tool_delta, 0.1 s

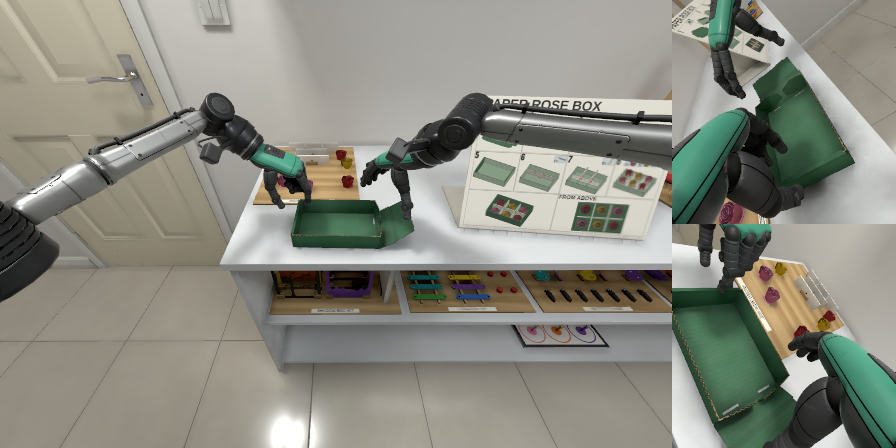R 104 309 424, -2 100 3, -54 -3 84, 96, tips 15 -21 118, 21 114 119, 4 115 120, -13 116 116, -28 109 99. L -98 331 439, 8 100 0, -100 8 -2, 25, tips 15 -19 125, 15 -75 126, 7 -43 74, -10 -41 66, -22 -39 60. Base. Head 0 27. Camera 1192, 0 67 74, 100 0 0

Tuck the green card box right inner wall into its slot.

R483489497496502483500t500508504i500494504m500492505r500494504l500495504 L500480502498498486506t500504500i500497500m500500500l500500500 B500500500 E500499
